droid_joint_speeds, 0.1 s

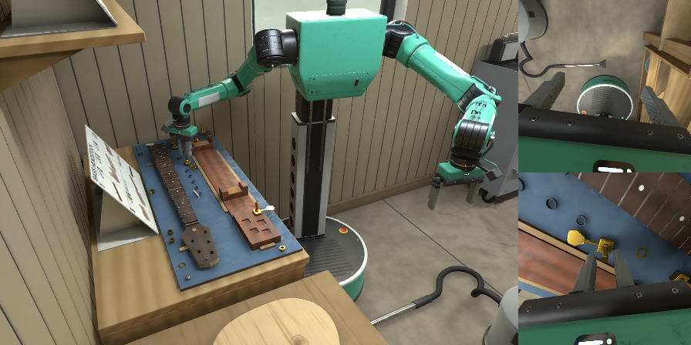R joints -55 8 67 120 52 -94 -10, -2 -601 74, 0 0 -100, -59 -80 0, 24. L joints 68 21 -66 72 66 -97 45, 702 131 197, 0 0 -100, 0 -100 0, 110. Torso joints 791. Base. Camera 1442 -556 833, -84 16 -52, 19 98 -2

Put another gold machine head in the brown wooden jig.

[0.06, -0.03, -0.12, -0.13, -0.12, 0.14, -0.06, 0.78, 0.00, 0.00, 0.00, 0.00, 0.00, 0.00, 0.00, 0.00, 0.000, 0.000, 0.000, 0.00]
